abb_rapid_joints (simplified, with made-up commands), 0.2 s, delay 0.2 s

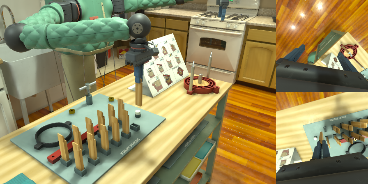R joints 85 55 -77 88 -94 98 29, 859 -435 241, 0 0 -100, 6 -100 0, 5. L joints 98 61 -82 90 93 -104 60, 809 491 364, 0 0 -100, 51 -86 0, 110. Torso joints 699. Base. Camera 1396 -1098 615, -57 69 -45, 77 63 0
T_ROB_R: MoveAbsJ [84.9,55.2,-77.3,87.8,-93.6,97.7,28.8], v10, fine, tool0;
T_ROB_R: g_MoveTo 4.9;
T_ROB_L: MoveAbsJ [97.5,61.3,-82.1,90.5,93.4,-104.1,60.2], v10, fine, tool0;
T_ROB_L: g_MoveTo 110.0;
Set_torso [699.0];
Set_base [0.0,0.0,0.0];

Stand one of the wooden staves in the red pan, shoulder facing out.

T_ROB_R: MoveAbsJ [89.0,48.5,-78.1,89.9,-91.1,100.5,38.4], v400, fine, tool0;
T_ROB_R: g_MoveTo 0.2;
T_ROB_L: MoveAbsJ [97.7,61.2,-82.0,90.3,93.5,-104.3,60.2], v10, fine, tool0;
Set_torso [695.4];
Set_base [0.0,-0.1,0.0];
